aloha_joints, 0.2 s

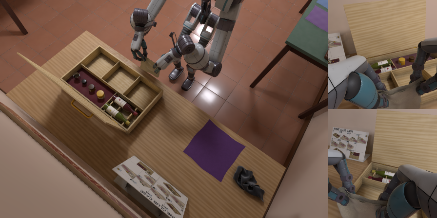R joints 54 13 -16 124 28 -103 44, 668 -43 1060, 1 43 -90, 100 -2 0, 0, tips 21 42 154, 29 62 155, 5 63 155. L joints 53 15 -15 124 32 -102 42, 667 61 1058, -1 -42 -91, -100 2 0, 0, tips 21 -46 155, 30 -66 156, 5 -65 155. Torso joints 480. Base. Camera 1334 488 2197, -37 -17 -91, -58 81 8
[0.932, 0.265, -0.260, 2.163, 0.560, -1.780, 0.740, 0.00, 0.021, -0.046, 0.155, 0.030, -0.066, 0.156, 0.005, -0.065, 0.155, 0.937, 0.225, -0.286, 2.166, 0.496, -1.797, 0.774, 0.00, 0.021, 0.042, 0.154, 0.029, 0.062, 0.155, 0.005, 0.063, 0.155, 0.480, 0.000, 0.000, 0.000]

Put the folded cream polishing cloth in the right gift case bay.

[0.931, 0.265, -0.260, 2.164, 0.561, -1.780, 0.740, 0.00, 0.022, -0.066, 0.149, 0.029, -0.054, 0.152, 0.006, -0.060, 0.153, 0.938, 0.224, -0.286, 2.167, 0.496, -1.798, 0.775, 0.00, 0.022, 0.059, 0.149, 0.029, 0.053, 0.152, 0.006, 0.058, 0.153, 0.480, 0.000, -0.035, 0.000]
